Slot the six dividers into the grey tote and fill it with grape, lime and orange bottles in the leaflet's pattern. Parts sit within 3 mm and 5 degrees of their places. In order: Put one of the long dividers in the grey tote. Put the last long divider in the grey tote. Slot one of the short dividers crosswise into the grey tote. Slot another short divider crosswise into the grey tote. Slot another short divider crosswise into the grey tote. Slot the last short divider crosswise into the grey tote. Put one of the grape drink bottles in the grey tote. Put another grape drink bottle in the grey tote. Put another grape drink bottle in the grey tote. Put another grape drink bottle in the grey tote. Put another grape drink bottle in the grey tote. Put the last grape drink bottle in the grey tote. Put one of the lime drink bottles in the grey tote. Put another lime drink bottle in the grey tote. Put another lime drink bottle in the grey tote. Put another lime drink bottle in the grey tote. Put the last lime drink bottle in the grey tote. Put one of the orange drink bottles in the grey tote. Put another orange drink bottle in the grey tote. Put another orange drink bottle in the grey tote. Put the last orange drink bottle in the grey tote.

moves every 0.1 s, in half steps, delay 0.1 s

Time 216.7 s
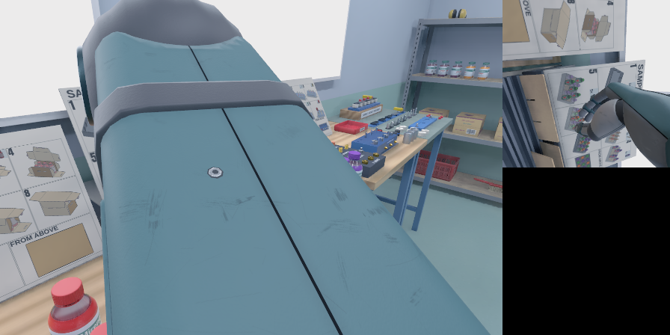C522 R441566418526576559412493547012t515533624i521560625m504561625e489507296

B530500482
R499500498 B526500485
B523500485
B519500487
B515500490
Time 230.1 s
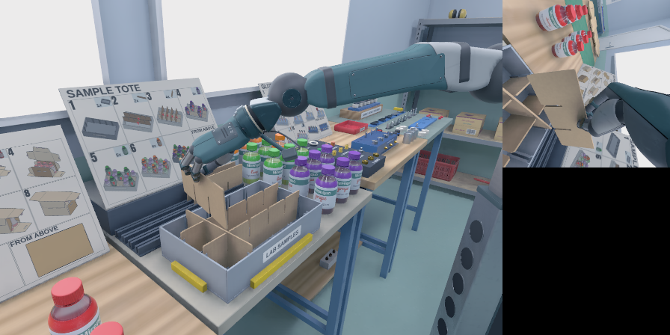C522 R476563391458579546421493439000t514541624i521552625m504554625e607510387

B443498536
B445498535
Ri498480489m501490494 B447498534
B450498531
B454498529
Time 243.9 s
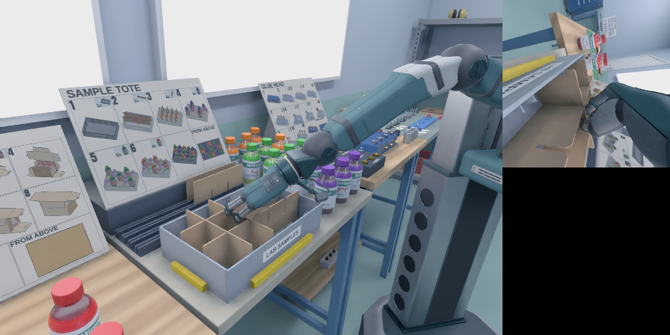C522 R495591399445578531437485424000t514540624i522552625m502553624e615511426

Rt500497500i500504500m499504500
Rt501495500i500506500m500506500
Rt501494500i500507500m501506500
Rt501497500i500504500m502503500
hold
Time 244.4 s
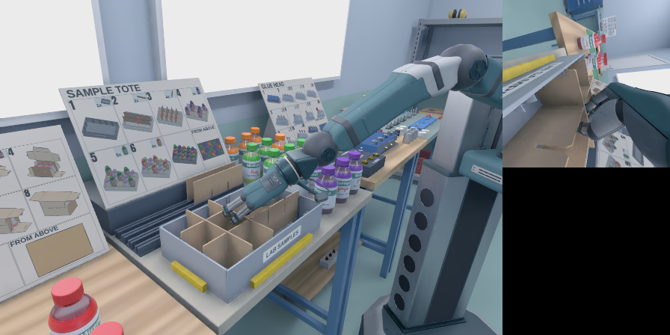C522 R495591399445578531437485424012t515533624i522559625m502560624e615511427

Rm501500501
Rm501500501
R500498500
R500496500
R500490500
R500484500
R500482500
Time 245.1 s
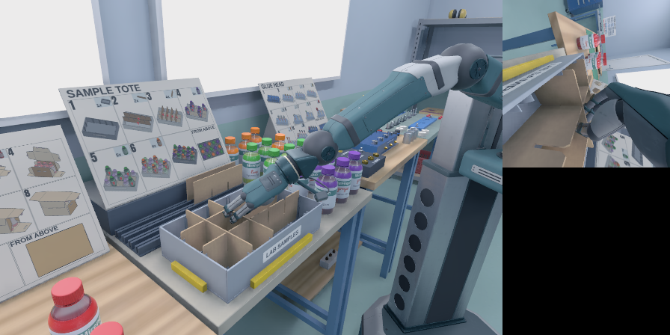C522 R494590399445577531437485424012t515533624i522560625m504561625e615510427

R500480500
R500478500
R501474502
R501468502
R500458500
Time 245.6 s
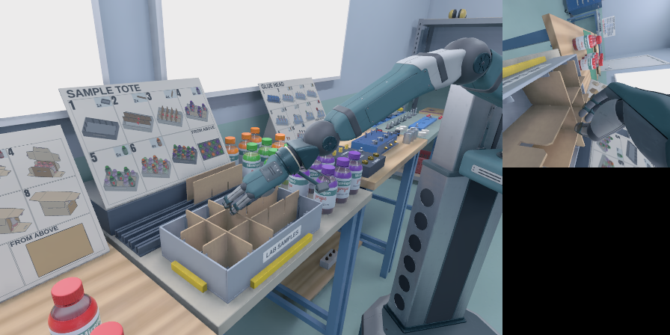C522 R494585399445577531437485424012t515533624i522560625m504561625e616507427

R499450498
R502448499
R500448500
R500450500
R498458501
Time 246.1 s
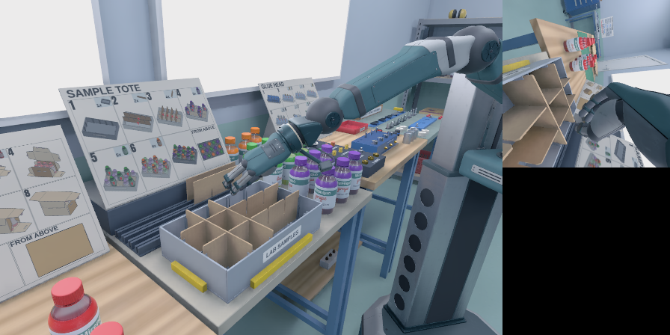C522 R495572399445578531437485424012t515533624i522560625m504561625e619501428

R500472500
R500484500
hold
hold
hold
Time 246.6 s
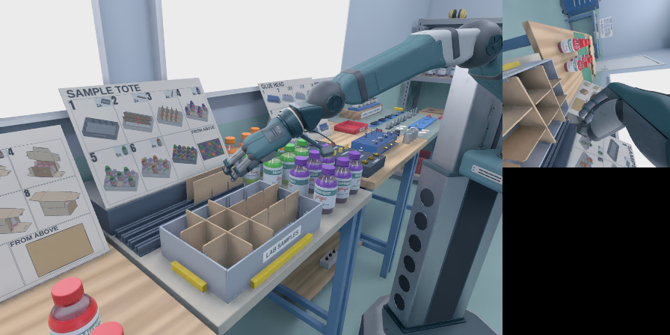C522 R494565399445578531437485424012t515533624i522560625m504561625e621499428

B501500499
B504500497
B509500493
B513500488
B518500484
B522500480
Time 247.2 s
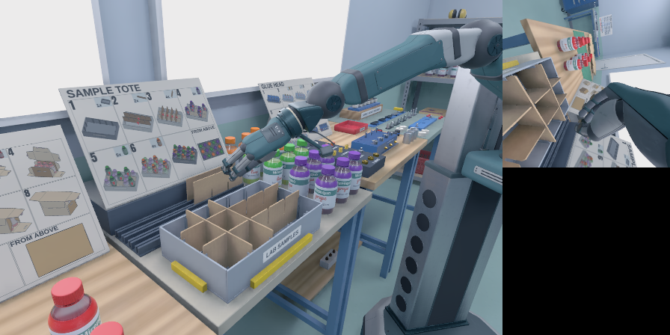C522 R494565400445578532435485425012t515533624i522560625m504561625e621499426

R500500500 B527499477
B531499473
B535499470
R500500500 B539499467
B543499463
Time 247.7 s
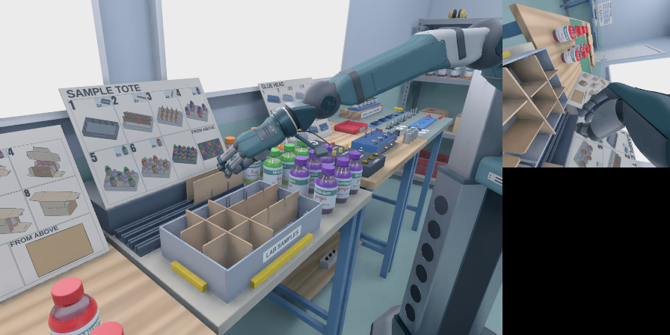C522 R491565404449578538428485433012t515533624i522560625m504561625e620499415

B547498459
R500500500 B550498455
B553498454
B556497452
B560497448
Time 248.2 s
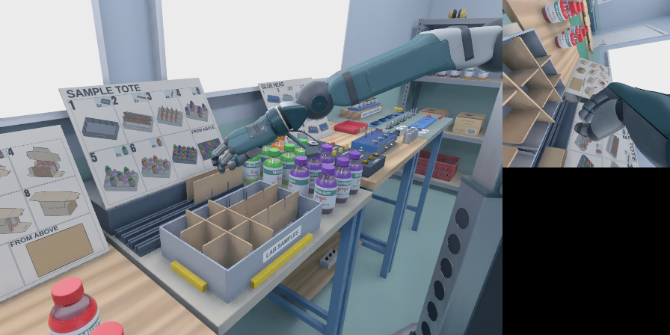C522 R488565410456577545418485445012t515533624i522560625m504561625e616499400

R500500500 B563497447
B565497444
B567496441
R499500502 B568496440
B570496440
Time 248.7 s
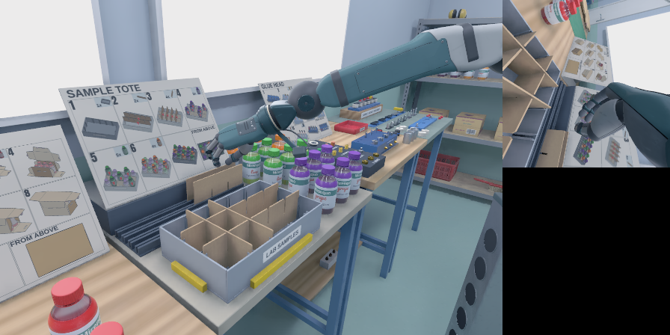C522 R485565418466577553409485462012t515533624i522560625m504561625e610499385

B572496439
B573496437
B574495436
B575495435
B575495436
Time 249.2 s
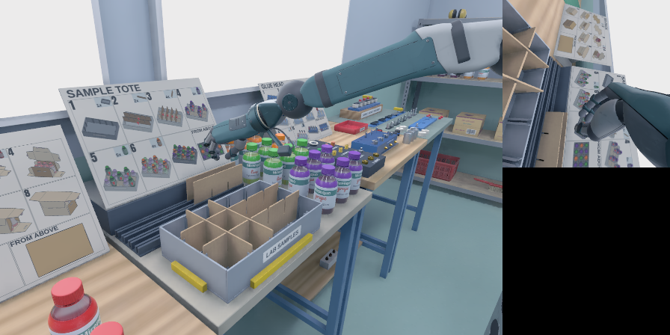C522 R485565430481577560402485488012t515533624i522560625m504561625e595499363

R500500500 B575495437
B575495437
B574495437
B573495437
B572495439
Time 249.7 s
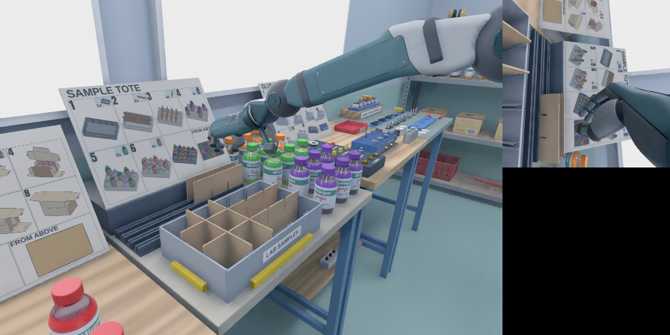C522 R486565439495577563402485510012t515533624i522560625m504561625e580499351

B571496441
B570496441
B567496442
B565496444
R500500500 B562496447
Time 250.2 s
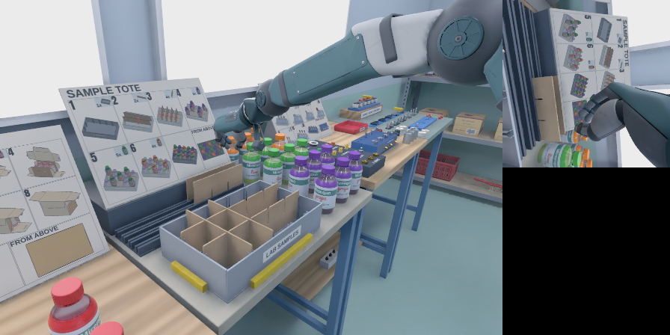C522 R490565448510577563407485532012t515533624i522560625m504561625e561499340

B560496449
B557497453
B554497456
B551497459
B548498462
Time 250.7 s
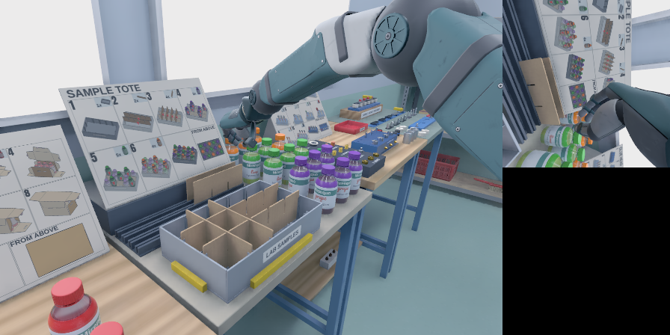C522 R495565455522577559415485550012t515533624i522560625m504561625e543499335

B544498466
B539498469
R501500502 B536499472
B532499477
R499500498 B528499480
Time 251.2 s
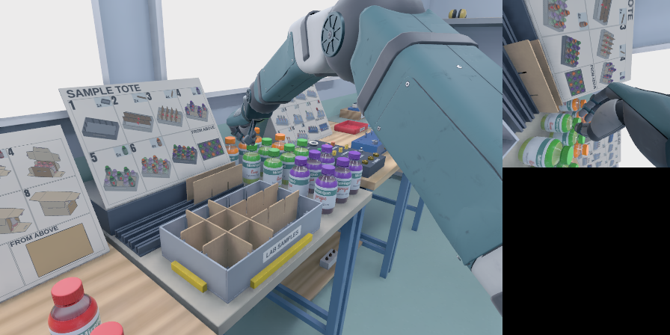C522 R499565460530578556423485562012t515533624i522560625m504561625e530499334

B523499484
R500498500 B518500488
B514500491
B510500493
B506500495
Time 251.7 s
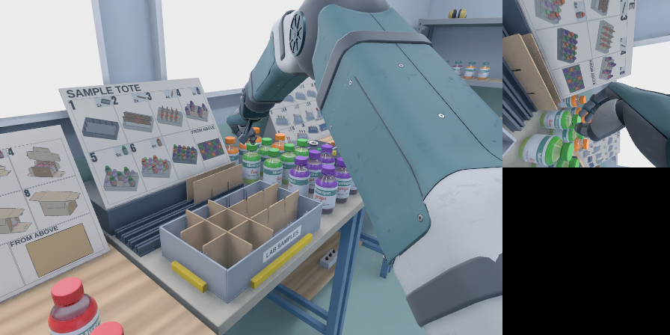C522 R500565462534577554427485567012t515533624i522560625m504561625e522499334

hold
hold
hold
R493502497500498500500 B500500500
R482506496499496498500
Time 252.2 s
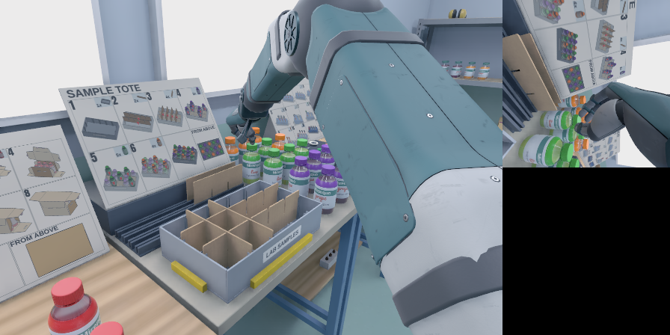C522 R499565462534578553428485567012t515533624i522560625m504561625e521499334

R469512495498494497500
R460518492495492496500
R453520489495490496500
R450522489497490495500
R454526491497490495500
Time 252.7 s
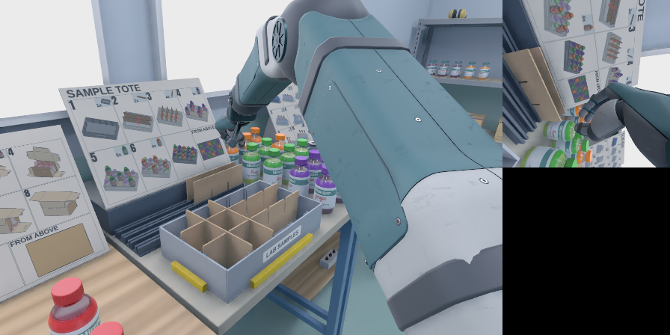C522 R491568460533578553423489563012t515533624i522560625m504561625e518501334

R461528493497492495500
R469530495
R478534496499498498500
R487532499500498500500
R491528501
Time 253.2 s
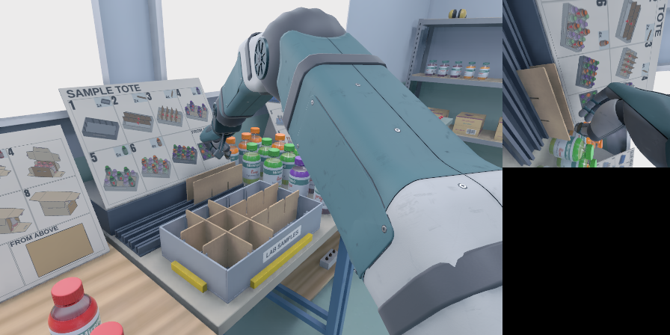C522 R481577458532578553419493558012t515533624i522560625m504561625e513506336

R494520502
R497514500
hold
hold
hold
